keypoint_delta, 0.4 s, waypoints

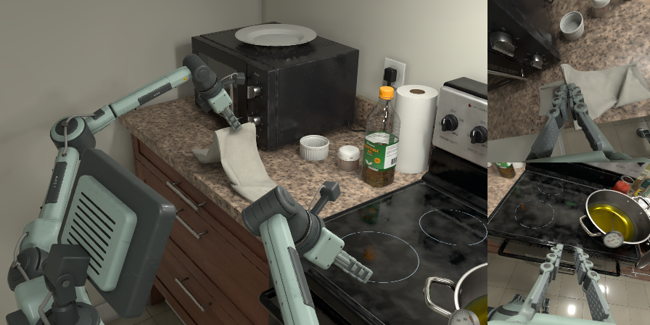R 174 608 784, 60 70 39, 55 0 -84, 26. L -35 658 1491, 37 82 43, 48 23 -85, 3. Camera 804, -1 46 89, 100 2 0

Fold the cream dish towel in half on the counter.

R500500500 L490424516487494525483484530
